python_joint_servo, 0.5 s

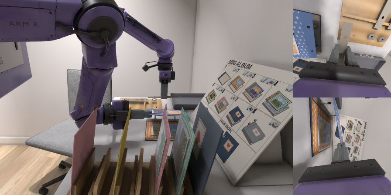R joints 96 -11 37 102 -26 119 3, 508 27 89, 99 4 -11, 10 22 97, 1. L joints 111 5 11 56 4 -67 9, 644 235 86, 0 0 -100, 29 96 0, 23. Torso joints 762. Base. Camera 342 -581 348, 25 92 -30, 97 -26 0
right.servo_j([1.682, -0.195, 0.654, 1.785, -0.453, 2.086, 0.053])
right.gripper.move(0.001)
left.servo_j([1.939, 0.081, 0.184, 0.971, 0.072, -1.161, 0.155])
left.gripper.move(0.023)
torso.move(0.762)
base.move(0.000, 0.000, 0.000)

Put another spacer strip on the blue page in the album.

right.servo_j([1.668, -0.198, 0.647, 1.768, -0.458, 2.079, 0.059])
right.gripper.move(0.000)
left.servo_j([1.939, 0.081, 0.184, 0.969, 0.073, -1.162, 0.155])
left.gripper.move(0.000)
